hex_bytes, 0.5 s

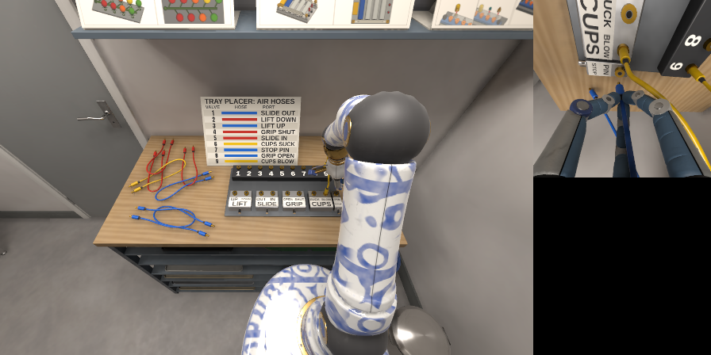R 274 615 494, 33 94 11, 35 -23 91, 4, tips 0 -11 148, 10 3 148, -6 6 146. Base. Head 0 50. Camera 733, 0 77 64, 100 0 0

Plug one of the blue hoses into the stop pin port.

8018028057F18077ECFFF800800800800800800800800800800800800800800
